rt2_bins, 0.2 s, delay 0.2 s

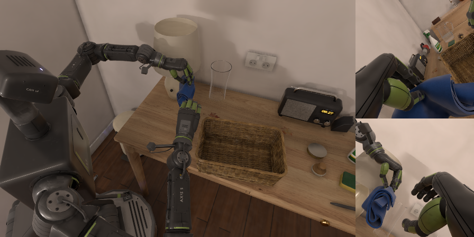R 494 26 272, 49 72 -49, 27 41 87, 50, tips 15 14 124, 21 79 125, 4 80 125, -12 80 121, -27 82 109. L 569 196 274, 44 -30 -85, -71 47 -53, 6, tips 15 -31 125, 22 -53 126, 3 -52 128, -12 -48 122, -28 -49 109. Camera 263 -506 863, 23 64 -73, 93 -36 -3

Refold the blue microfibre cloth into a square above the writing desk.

0 128 128 128 128 128 128 122 128 128 128 128 128 128 128 128 128 128 128 128 128 128 128 129 127 128 128 128 128 255 128 128 128 128 128 128 128 128 128 128 128 128 128 128 128
